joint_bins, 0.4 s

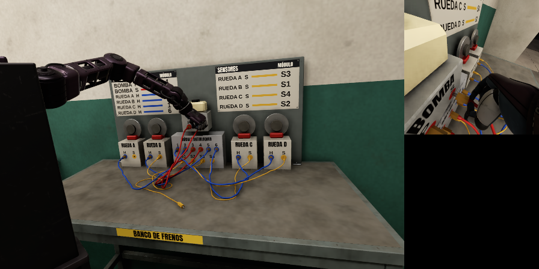R joints 117 53 104 84 -91 -25 12, 78 -727 207, 35 -28 -90, -84 -52 -17, 0, tips 13 30 91, 16 46 92, 5 38 53, -8 36 47, -18 35 43. Torso joints 810. Base. Camera -701 -34 423, 72 -66 -22, -68 -73 -7

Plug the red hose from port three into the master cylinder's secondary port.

124 128 129 123 122 126 138 0 128 128 128 128 128 128 128 128 128 128 128 128 128 128 128 128 128 128 128
